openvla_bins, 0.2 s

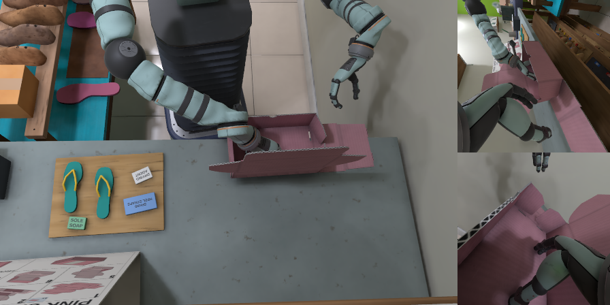R 104 9 1030, -2 38 92, 97 21 -7, 81, tips 13 -11 103, 18 89 104, 3 90 105. L 325 -145 988, 27 85 45, 88 -40 25, 48, tips 12 -9 105, 18 -69 105, 3 -70 105. Base. Camera 981, 4 -34 -94

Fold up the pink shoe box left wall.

128 128 128 128 128 128 253 128 128 128 128 128 128 128 128 128 145 125 158 109 139 114 151 128 128 128 128 128 128 128 128 128 128 128 128
